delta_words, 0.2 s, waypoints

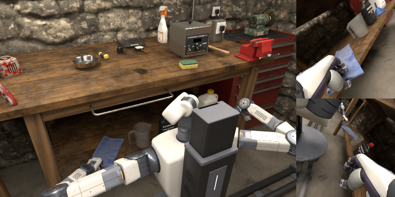R 454 856 1055, 1 100 1, -100 1 9, 30, tips 15 24 125, 21 70 126, 4 69 125, -13 70 121, -28 72 109. L -305 1029 923, 6 95 32, -15 32 -93, 25, tips 15 -27 124, 21 -67 125, 4 -67 126, -13 -67 121, -28 -69 109. Base. Camera 1477, -1 50 87, 100 2 0

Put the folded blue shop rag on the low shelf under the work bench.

R right 0 close 1t500500500i500501500m500500500r500500500l500500500 L left 1 up 9 near 2 tipnear 2 tipleft 1 open 2t500501500i500499500m500499500r500499500l500499500 B500500500
